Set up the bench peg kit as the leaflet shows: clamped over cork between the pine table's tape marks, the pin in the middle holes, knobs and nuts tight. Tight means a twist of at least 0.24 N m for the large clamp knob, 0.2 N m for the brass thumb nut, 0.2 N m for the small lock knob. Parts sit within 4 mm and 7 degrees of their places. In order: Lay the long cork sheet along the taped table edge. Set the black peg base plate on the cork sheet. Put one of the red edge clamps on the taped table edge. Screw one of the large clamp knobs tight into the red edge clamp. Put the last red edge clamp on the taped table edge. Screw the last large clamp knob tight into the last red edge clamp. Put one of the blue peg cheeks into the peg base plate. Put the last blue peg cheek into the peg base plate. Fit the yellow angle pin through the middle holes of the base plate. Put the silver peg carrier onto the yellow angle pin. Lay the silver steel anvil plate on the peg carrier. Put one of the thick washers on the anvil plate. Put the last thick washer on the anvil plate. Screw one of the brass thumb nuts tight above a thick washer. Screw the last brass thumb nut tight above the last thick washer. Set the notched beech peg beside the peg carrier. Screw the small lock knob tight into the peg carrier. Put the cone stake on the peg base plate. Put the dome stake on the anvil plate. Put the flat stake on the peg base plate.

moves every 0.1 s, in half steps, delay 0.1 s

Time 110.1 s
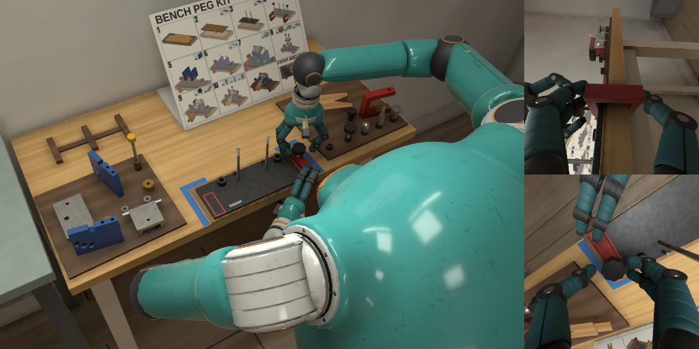C549 R528718461500600500401500485043t500469645i512530646m488530647e602656468 L535735447542500591501600499070t500547646i512460647m488460646e459699353

R500498500500392497500e498480503
R499500502498392499500
R498498503498390499500
R500502500498390499500
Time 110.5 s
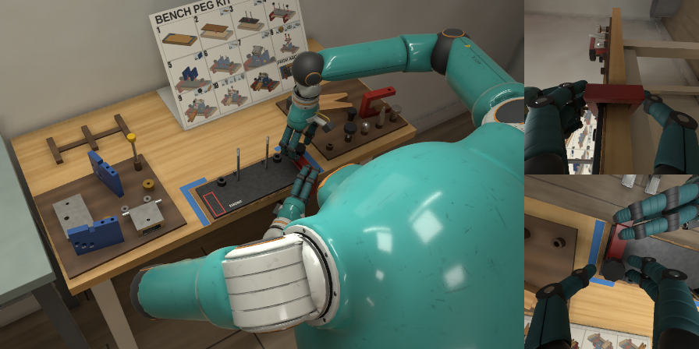C549 R527718461500600501444501417043t500469645i512530646m488530647e602652469 L535735447542500591501600499070t500547646i512460647m488460646e459699353

R498500499500390500500
R498500499500390500500
R497498500500390500500
R497498500498390499500e495482504
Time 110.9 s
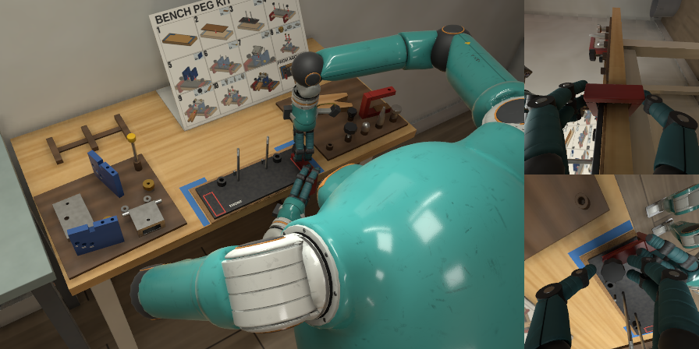C549 R527718461500600501513501401043t500469645i512530646m488530647e601651469 L535735447542500591501600499070t500547646i512460647m488460646e459699353

R498500499500390497500
R500500497500390500500t500504500i500495500m500495500
R500500497500390500500
R500498500500414500500t500504500m500495500
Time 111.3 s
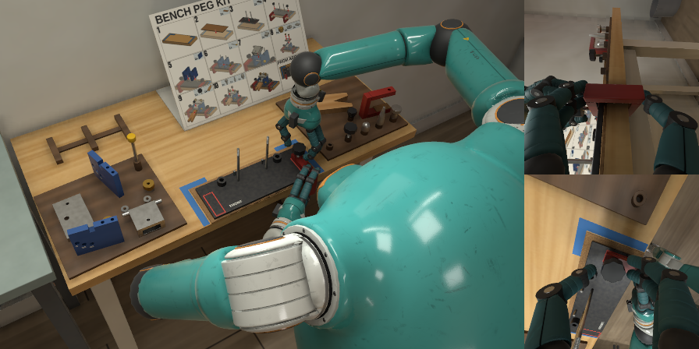C549 R527718461500600500587500451042t500470645i512529646m488529647e600648470 L535735447542500591501600499070t500547646i512460647m488460646e459699353

R498500499500460500500t500504500i500495500m500495500
Rt500504500i500496500m500495500
R501500498t500504500i500496500m500495500
R500500500500524500500t500504500i500496500m500499500
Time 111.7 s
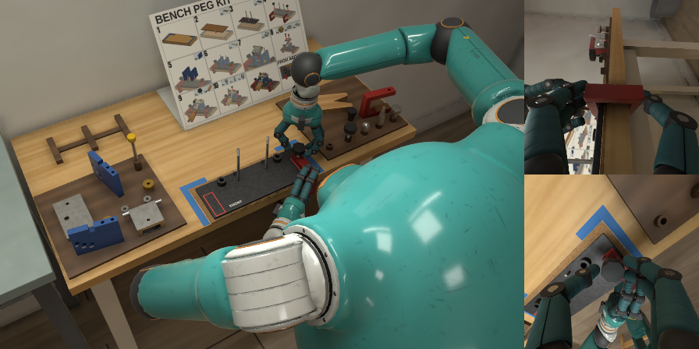C549 R527718461500600501599500488032t500475645i512524646m488523647e600647470 L535735447542500591501600499070t500547646i512460647m488460646e459699353

R502500501500568500500t500499500i500496500
R502500501500598500500t500501500i500500501m500498499e501504498
R502500501502610501500t500506498i500497499m500493498
R500500500502612501500t500512496i500494497m500490497
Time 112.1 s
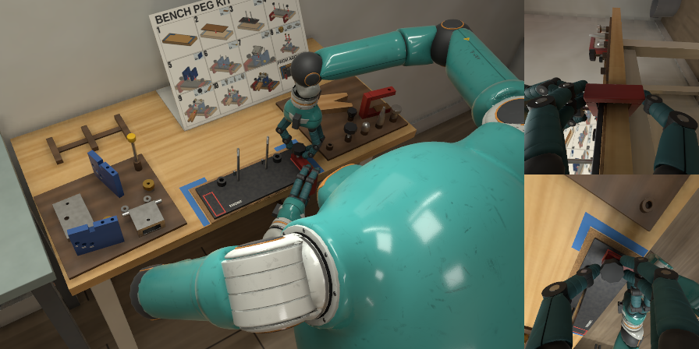C549 R527718461500600500585500448028t500476645i512520647m488522647e600648470 L535735447542500591501600499070t500547646i512460647m488460646e459699353

R500500500500610500500t500514495i500490496m500488496
R500500500500610503500
R502498501502610501500m500488496e503506500
R502498501502610501500t500508498i500494499m500491498
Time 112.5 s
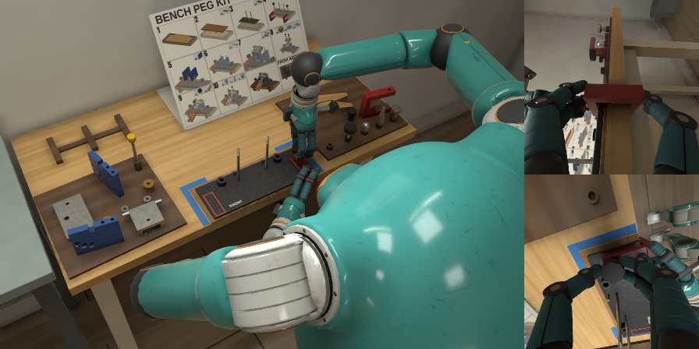C549 R527718461500600500529500404024t500479645i512519646m488521646e601651469 L535735447542500591502600499070t500547646i512460647m488460646e459699353

R500500500502610501500
R500498500502610501500t500509497i500493498m500490497
R502500501500608500500t500511496i500492497m500489497
R500500500500610503500t500513496i500491497m500488497
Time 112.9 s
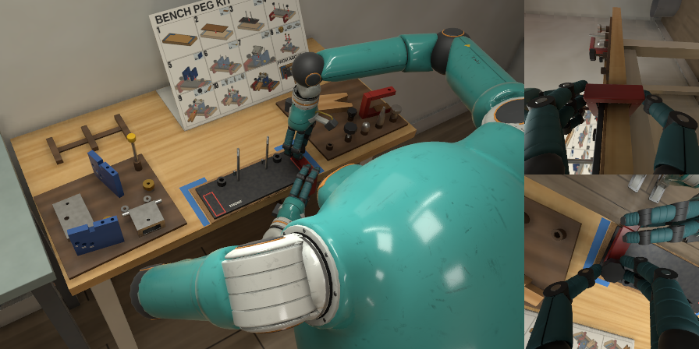C549 R528718461500600501440501420025t500479645i512519646m488521647e602653469 L535735447542500591502600499070t500547646i512460647m488460646e459699353

R500500500502612501500m500488496e504508498
R501500498502610501500
R500500500502610501500
R500500500499610502500t500510496i500493498m500490497
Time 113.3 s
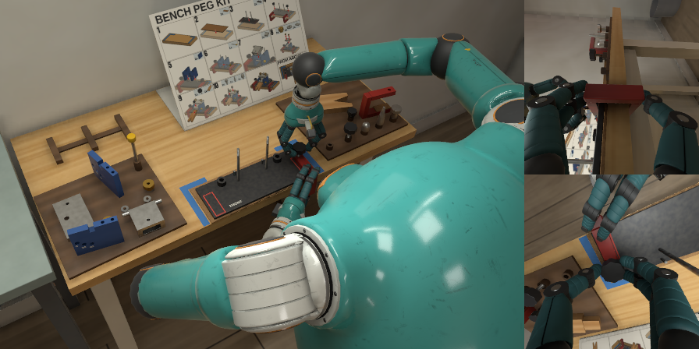C549 R528718461500600501402500480024t500479645i512519646m488521647e602656468 L535735447542500591502600499070t500547646i512460647m488460646e459699353

R500500500500610500500t500508497i500495498m500492497
R498500499502610501500
R498500499502608501500t500510497i500494498m500491497e500512497
R498500499502610501500t500509497i500495499m500492498
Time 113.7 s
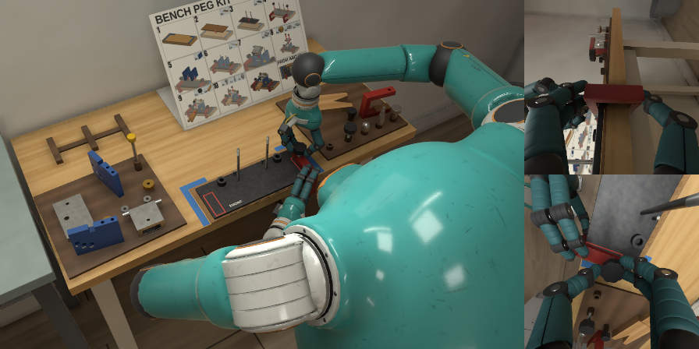C549 R528718460500600501425500566025t500478645i512519646m488521646e602660467 L535735447542500591501600499070t500547646i512459647m488460646e459699353

R498500499502610501500
R498500499502610501500t500510497m500491498
R498500499500612503500i500494498
R498500499500610503500t500509497
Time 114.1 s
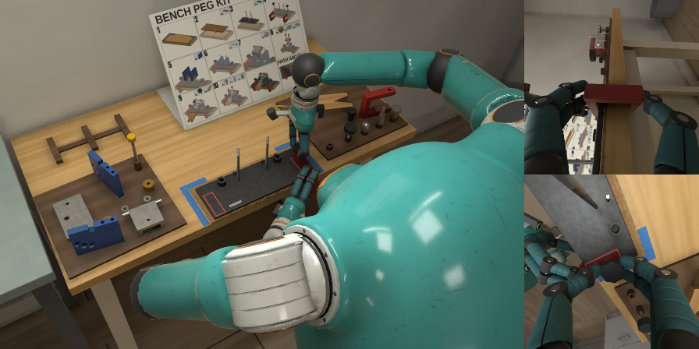C549 R527718460500600501498499600025t500478645i512519646m488521647e602664466 L535735447542500591501600500070t500547646i512459647m488460646e459699353

R498500499500608500500e497516493
R498500499500608500500m500490497
R498500499500608500500t500510497i500493498m500489497
R498500499500584500500t500512496i500492497m500488496
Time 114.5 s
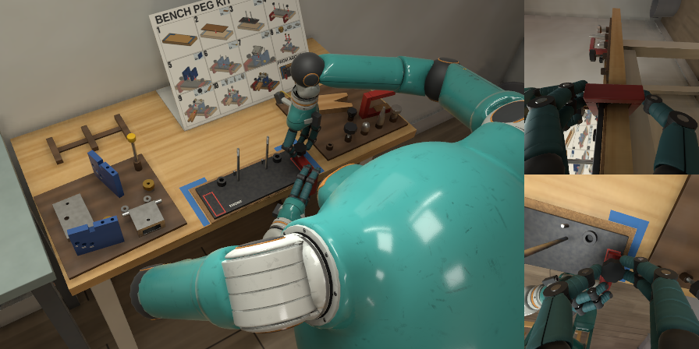C549 R527718461500600501565499576024t500479645i512519646m488521647e601668464 L535735447542500591501600500070t500547646i512459647m488460646e459699353

R498500499502542501500i500491497m500487496
hold
hold
Rt500509497i500493498m500490497
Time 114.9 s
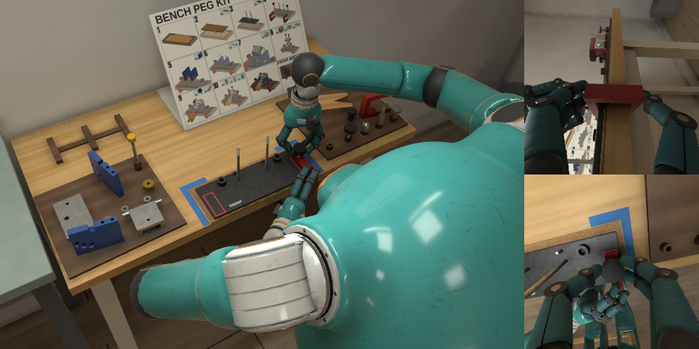C549 R527718461500600501593500536024t500479645i512519646m488521647e601671463 L535735447542500591501600500070t500547646i512459647m488460646e459699353

Rt500503499i500498499m500497499
Rt500499500i500501500m500501500
Rt500498500i500502500m500502500
Rt500497500i500503500m500503500
Rt500496500i500504500m500504500
Rt500493501i500509500m500507500
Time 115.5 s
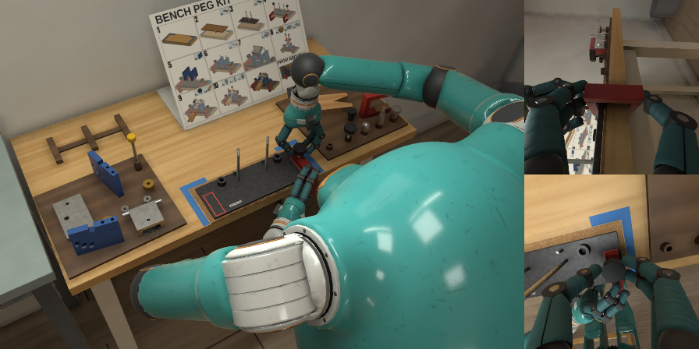C549 R527718461500600501593500536030t500476645i512523647m488525647e601671463 L535735447542500591501600500070t500547646i512459647m488460646e459699353

Ri500509500m500505500
Rt500495500i500505500
Ri500501500
R500500500500494500500
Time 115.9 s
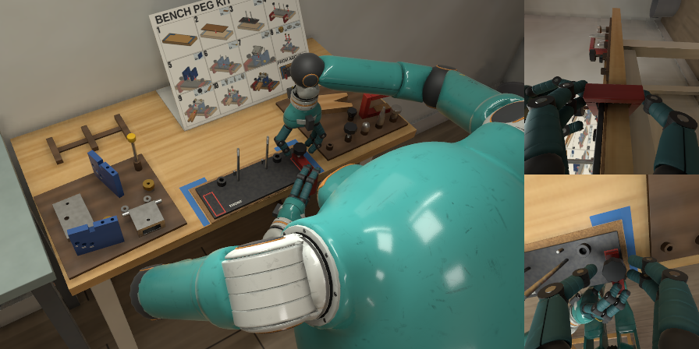C549 R527718460500600501593500536043t500470646i512531647m488530647e601671463 L535735447542500591501600499070t500547646i512459647m488460646e459699353

R500500500498456499500
R502500501498414499500
R503500500498394499500e506472512
R503500500500390500500
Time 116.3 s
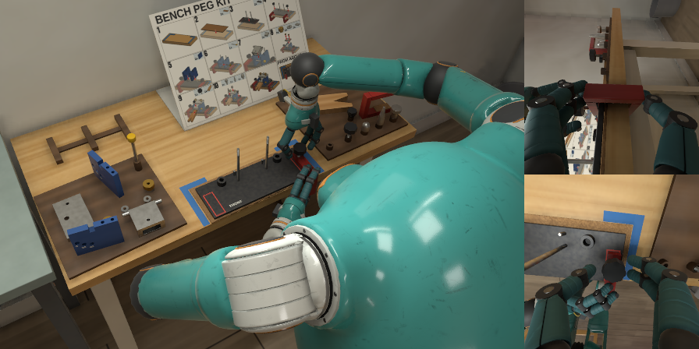C549 R527718460500600500569500572044t500469645i512530647m488530647e601669464 L535735447542500591501600499070t500547646i512459647m488460646e459699353

R501500498500390500500
R503502500498390499500
R502500501498390499500
R502500501498390499500
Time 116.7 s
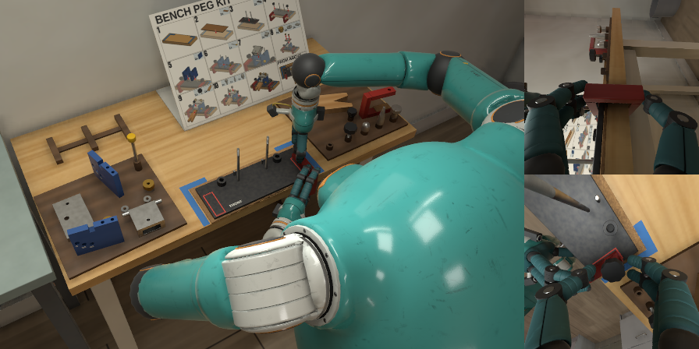C549 R527718460500600500494500600044t500469645i512530647m488530647e602664466 L535735447542500591501600499070t500547646i512459647m488460646e459699353

R502500501500390500500e501474508
R502500501500392500500
R502498501500390497500
R500500503500392497500
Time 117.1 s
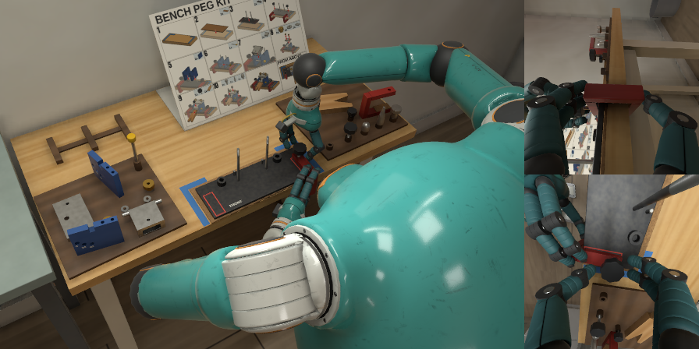C549 R528718460500600501422499563044t500469645i512530647m488530647e602659467 L535735447542500591501600499070t500547646i512459647m488460646e459699353

R500500503498392499500
R500500503498392499500
R499500502498392499500
R499500502498390499500
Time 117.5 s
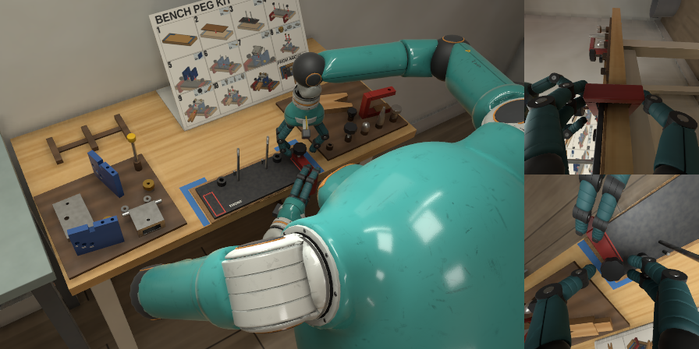C549 R528718461500600501400500496044t500469645i512530647m488530647e602656468 L535735447542500591501600499070t500547646i512459647m488460646e459699353

R499500502500390500500
R499500502500390500500e498480503
R499500502498390499500
R499498502498390499500
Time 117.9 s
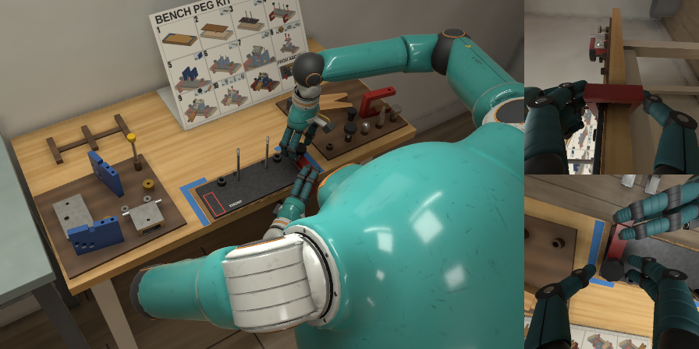C549 R528718461500600501436500423044t500469645i512530647m488530647e602653469 L535735447542500591501600499070t500547646i512459647m488460646e459699353

R498500499498392499500
R497500500500390500500
R497500500500390500500
R498500499501392498500
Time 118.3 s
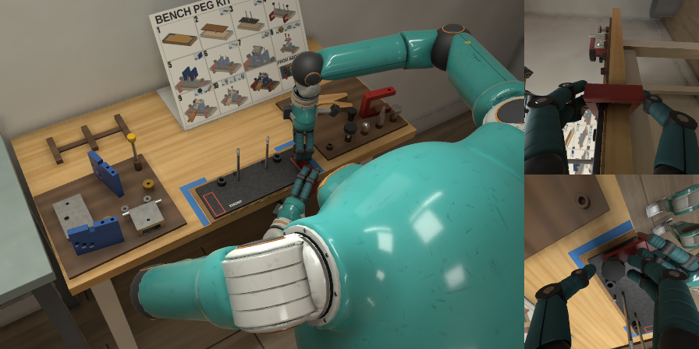C549 R527718461500600500523500403044t500469645i512530647m488530647e601650469 L535735447542500591501600499070t500547646i512459647m488459646e459699353

R498500499501392498500
R498500499498390499500t500504500i500496500m500495500e495484504
R498500499498390499500i500495500m500494500
R500500497498396499500t500504500i500495500
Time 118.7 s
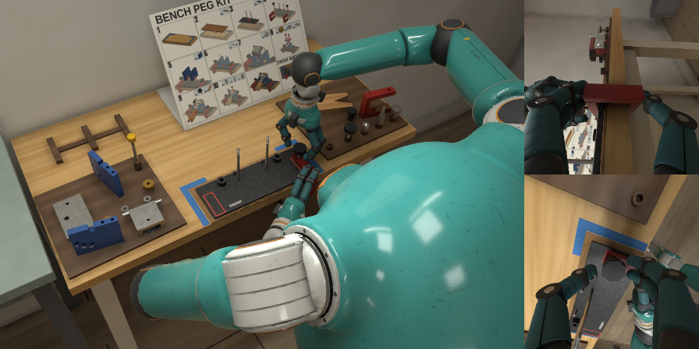C549 R527718461500600500587500451041t500471645i512529647m488528647e600648470 L535735447542500591501600499070t500547646i512459647m488459646e459699353

R498498499500438500500t500504500i500495500m500494500
R500500500500478500500t500504500i500495500m500494500
Rt500504500i500495500m500494499
Rt500504500i500495500m500500499
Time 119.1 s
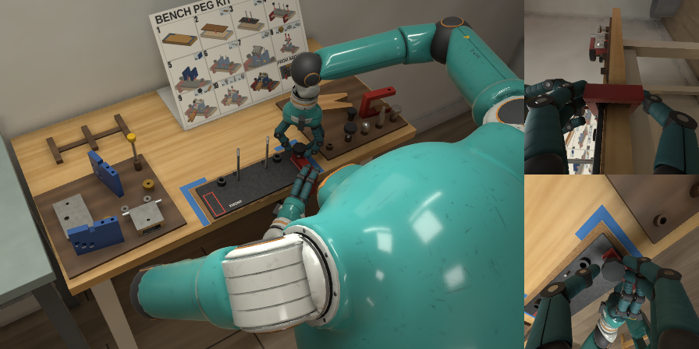C549 R527718461500600501599500488030t500475645i512523647m488523647e600647470 L535735447542500591501600499070t500547646i512459647m488459646e459699353

Rt500504500i500499500
Rt500499500i500499499m500498499
R500496500t500510497i500490497m500488497
R500494500500506500500t500520492i500481494m500480494
R499494502500544500500t500526488i500478492m500477492
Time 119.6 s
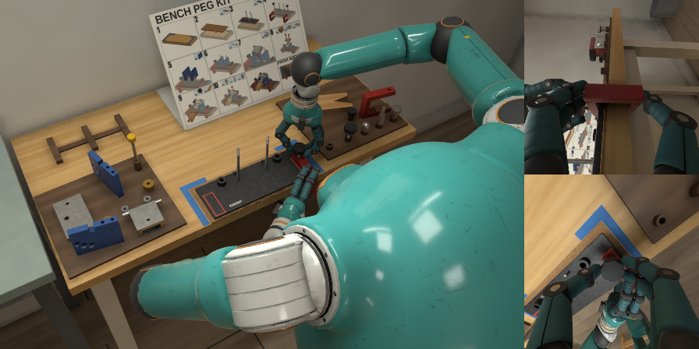C549 R527718461500600500599500487025t500478645i512521646m488521646e600647470 L535735447542500591501600499070t500547646i512459647m488459646e459699353

R499494502502586501500t500528486i500477491m500477491
R499494502502606501500t500529485i500477490m500476490
R499494502502608501500e503502500
R499494502502608501500
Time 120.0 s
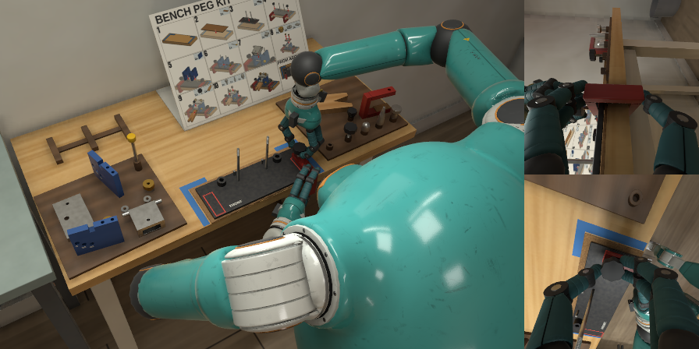C549 R527718461500600500579500439023t500479645i512520646m488520646e600648470 L535735447542500591501600499070t500547646i512459647m488459646e459699353

R500494500502608501500
R500494500500606503500
R500494500502608501500
R500494500502608501500e503504500
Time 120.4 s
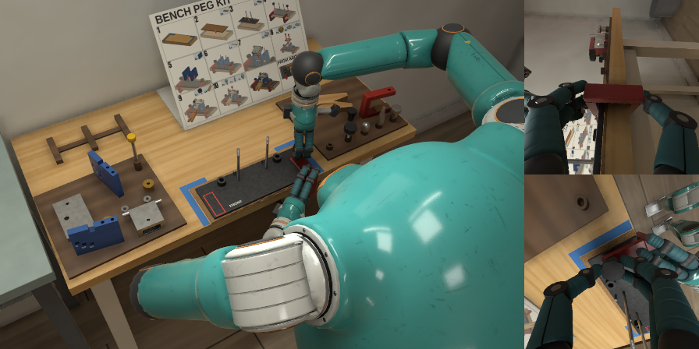C549 R527718461500600500500500400023t500479645i512520646m488520646e601650470 L535735447542500591501600499070t500547646i512459647m488459646e459699353

R501494498502608501500
R501494498502608501500
R501494498502608501500
R500494497502608501500
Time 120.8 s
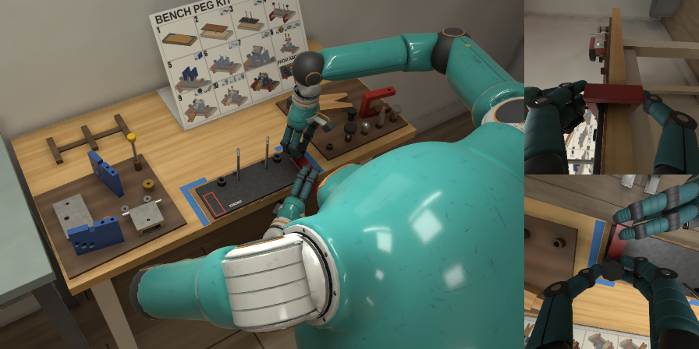C549 R528718461500600500428500431023t500479645i512519646m488519646e602652469 L535735447542500591501600499070t500547646i512459647m488459646e459699353

R500494497500610500500e500506497
R500494497500610500500
R500494497502604501500
R500494497502578501500
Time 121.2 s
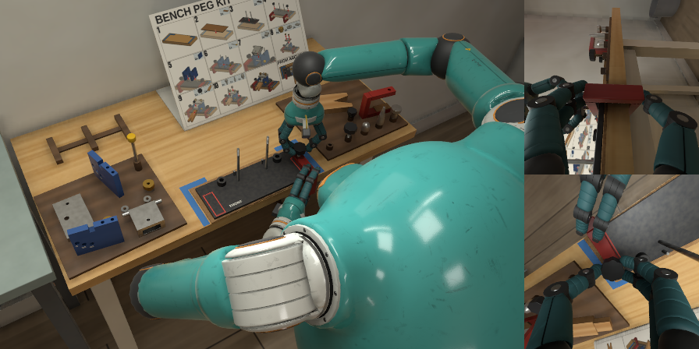C549 R528718461500600500400500504023t500479645i512519646m488519646e602655468 L535735447542500591501600499070t500547646i512459647m488459646e459698353

R500500500500484500500 L500500500500500500500
hold
hold
hold
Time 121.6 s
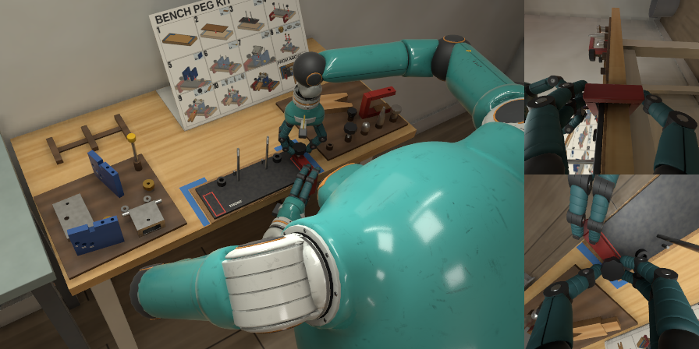C549 R528718461500600501400499506023t500479645i512519646m488519646e603656468 L535735447542501591501600499070t500547646i512459647m488459646e459698353

hold
hold
R500498503500502497500
R500498503500518497500
R500498500501534498500
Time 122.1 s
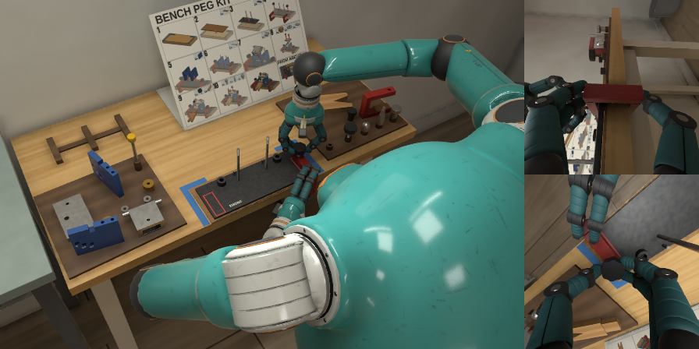C549 R528718461500600501400500506023t500479645i512519646m488519646e602656468 L535735447542501591501600499070t500546646i512459647m488459646e459698353

R500498500500542500500
R500498500500544500500 Lt500474496i500517497m500517499
R500498500500546500500
R500498500501544498500
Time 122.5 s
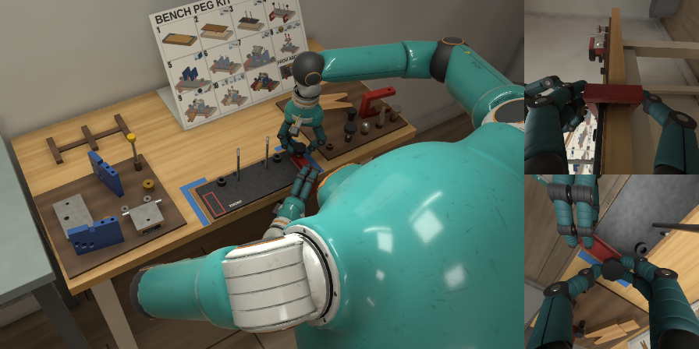C549 R528718461500600500405500530023t500479645i512519646m488519646e602657468 L535735447542501591501600499070t500546646i512459647m488459646e459698353

R499498502501536498500
R499498502500528500500
R500498500502524501500
R500498500502522501500
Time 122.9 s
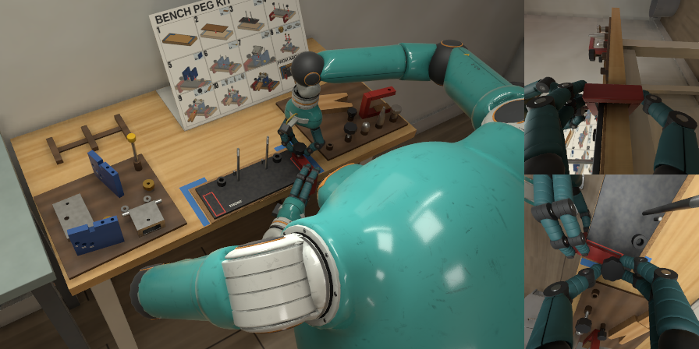C549 R528718461501600500418501557023t500479645i512519646m488519646e602659468 L535735447542500591501600499070t500546646i512458646m488459647e459699353

R499498502500522500500t500530484i500477490
R499498502500522500500e497496500
R499498502500522500500
R499498502500524500500
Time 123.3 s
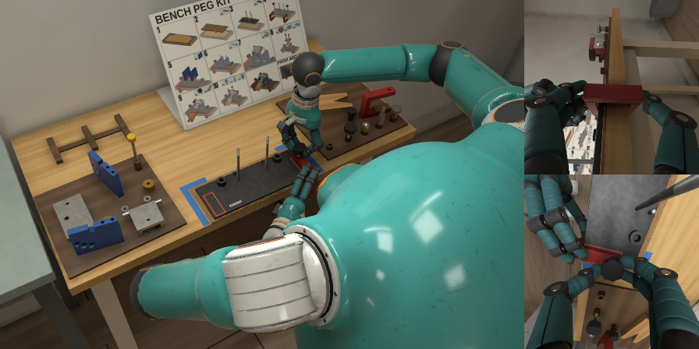C549 R528718461501600500427500568023t500479645i512519646m488519646e602659467 L535735447542500591501600499070t500546646i512458646m488459647e459699353

R499498502500524500500
R499498502500524500500
R499498502500524500500
R499498502500524500500
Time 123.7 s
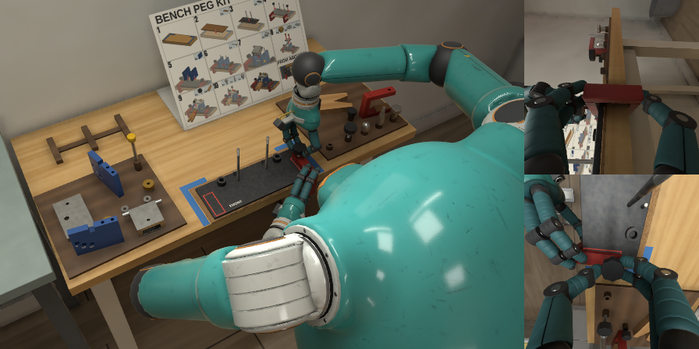C549 R528718461501600500438500578023t500479645i512519646m488519646e602659467 L535735447542500591501600499070t500546646i512458646m488459647e459698353

R499498502500522500500
R499498502501522498500
R499498502501524498500
R500498503502524501500
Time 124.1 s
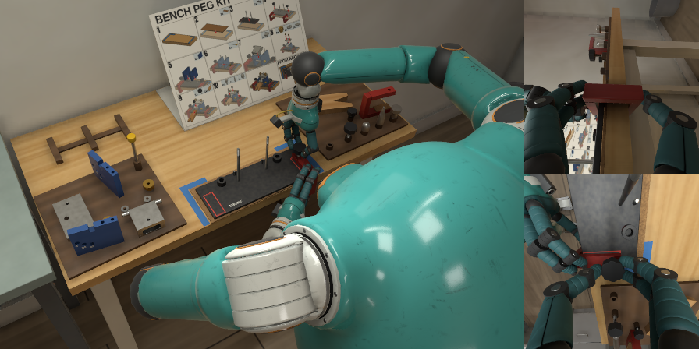C549 R527718460501600500450500587022t500479645i512518646m488520646e602660467 L535735447542500591501600499070t500546646i512458646m488459647e459698353

R500498503502524501500
R502498504500524500500
R502498504500524500500
R503498502501524498500t500529485i500480491m500474489
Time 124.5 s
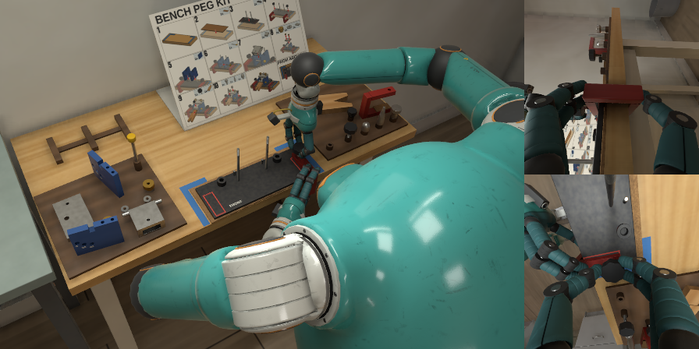C549 R527718460500600500464500593022t500480644i512517646m488521646e602661467 L535735447542500591501600499070t500546646i512458646m488459647e459699353

R505498503501524498500
R507498505501520498500
R507500505500514500500i500483492m500472488
hold
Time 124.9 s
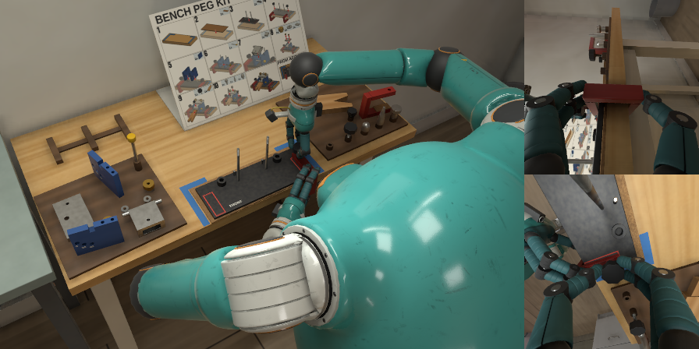C549 R526718460500600500477500597021t500480644i512515645m488522647e601662466 L535735447542500591501600499070t500546646i512458646m488459647e459699353

hold
R500500500500500500500
hold
hold
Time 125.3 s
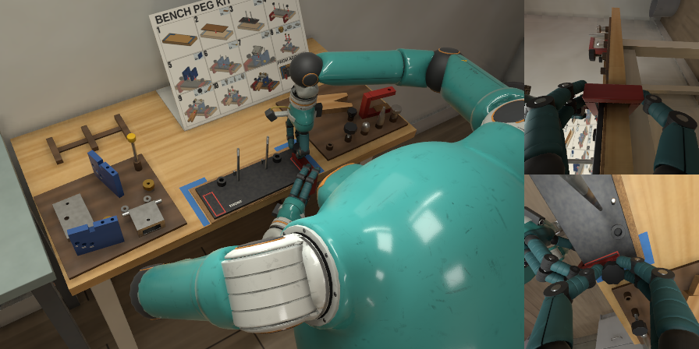C549 R526718460500600500480500598021t500480644i512515645m488522647e601662466 L535735447542500591501600499070t500546646i512458646m488459647e459698353

hold
R500500500500500500500
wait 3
Rt500527487i500485494m500473489 Lt500476496i500517498m500517498
Rt500514495i500493497m500486496 Lt500489499i500508499m500508499
Rt500499500i500501500m500500501 Lt500501500i500499500m500500501
Rt500498500i500502500m500501500 Lt500501500i500498500m500498500
Rt500497500i500503500m500502500 Lt500502500i500497500m500497500
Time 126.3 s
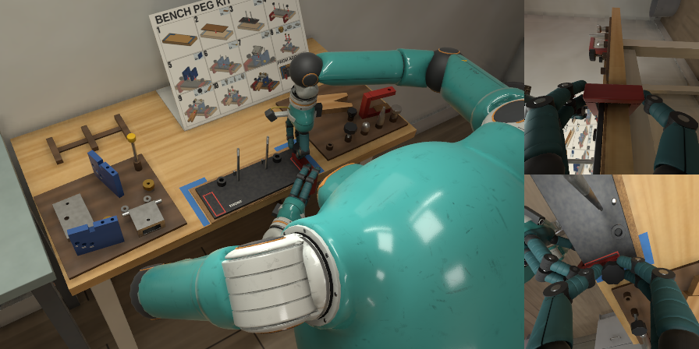C549 R526718460500600500479500598023t500479644i512516646m488523647e601662466 L535735447542500591501600499073t500548646i512458646m488458647e459698353

Rt500497500i500504500m500503500 Lt500503500i500496500m500496500
Rt500492500i500513500m500508499 Lt500508500i500490500m500490500
Rt500492501i500514501 Lt500510500i500489500m500489500
Ri500510501m500504500 Lt500505500
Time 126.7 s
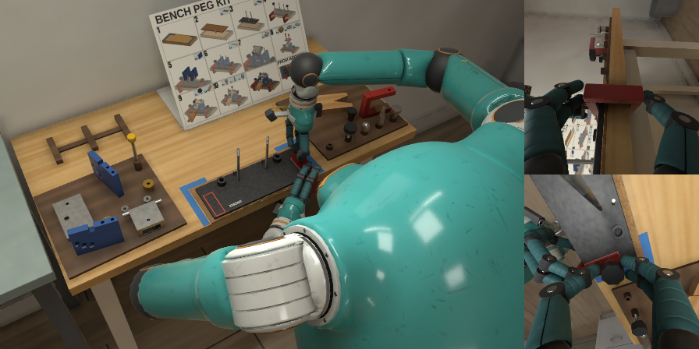C549 R526718460500600500480500598035t500473645i512523646m488528647e601662466 L535735447542500591501600499085t500553646i512451647m488451647e459698353

Rm500501500
hold
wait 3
R503476502501504498500 L491500479
R511450505 L478500455t500503500i500497500m500497500
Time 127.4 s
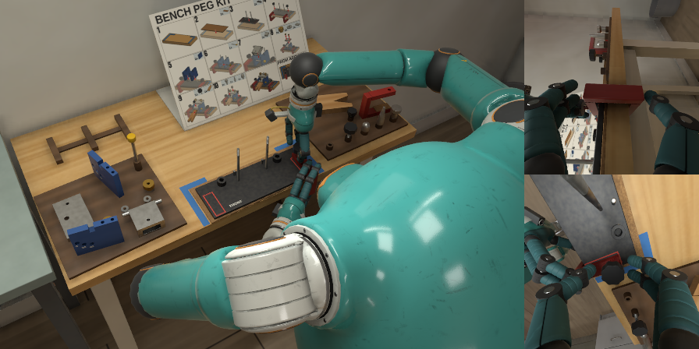C549 R526718460500600500480500598044t500469645i512530647m488531647e601662466 L535735447542500591501600499094t500556646i512445647m488445647e459698353

R521438515 L463500442
R532442528 L454500438
R547458541498496499500 L440500436500498500500
R561474553498492499500 L425502432500496500500
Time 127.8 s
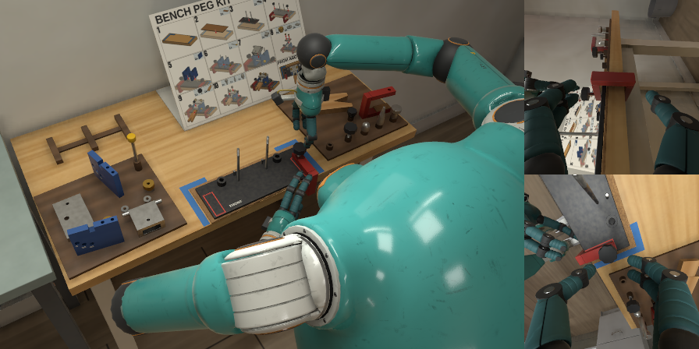C549 R531706464500600501481499598044t500469645i512530647m488531647e605656468 L527735436542501591501600499099t500559646i512443647m488443647e452696344

R574486565498490499500 L418500432500496500500e451458445
R583488573500490500500 L413500429500496500500e452452446
R587490574500490500500 L414500427503496500500e458452448
R587492574500490500500 L414502427503496500500
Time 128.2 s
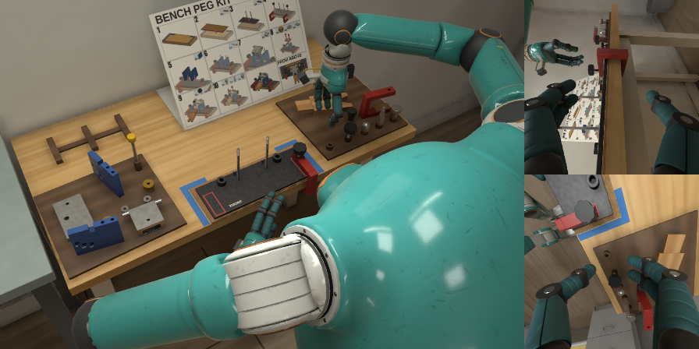C549 R546702477500600500475500597044t500469645i512530647m488531647e620651468 L510735420539501592500600498100t500559646i512442647m488443647e441687331

R589490578500490500500 L412502428500496500500
R586490576500490500500 L413500429500496500500
R586492573498492499500 L412502428500496500500
R579492566500492500500 L413502429502496501500
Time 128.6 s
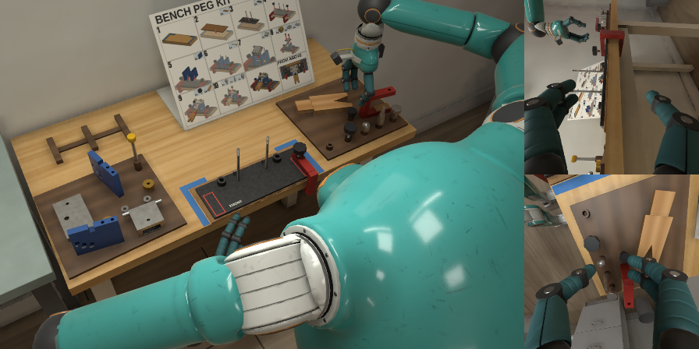C549 R563700492500600500468500595044t500469645i512530647m488531647e634646465 L493735406537501593500600499100t500559646i512442647m488443647e434676319

R562492554500492500500 L417502431502496501500
R545494540501494498500 L425500437500496500500
R525498520 L438502449500496500500
L455500463
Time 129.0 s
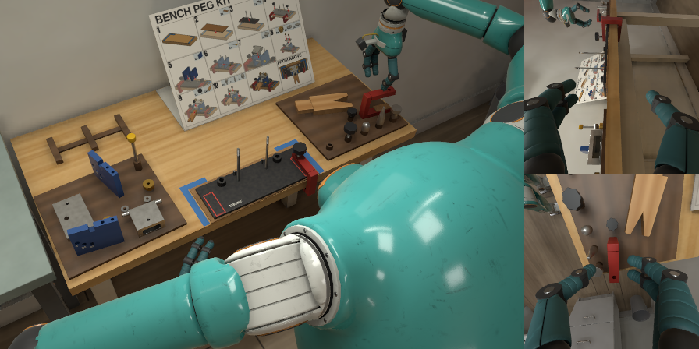C549 R578698505500600499463501593044t500469645i512530647m488531647e640643463 L475735390534501594500600499100t500559646i512442647m488443647e431667310

L477500481
R500500500
L500500500
hold
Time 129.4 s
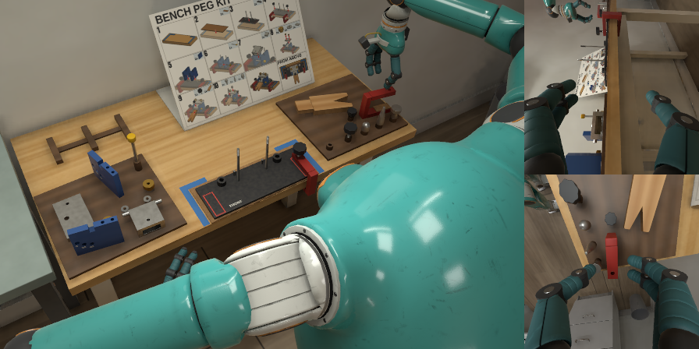C549 R580698507501600500462500593044t500469645i512530647m488531647e640643463 L467735384533501594500600499100t500559646i512442647m488443647e430665308

R500504500e500494500
R500522500
R502542501500502503500
R502554501
R502548501
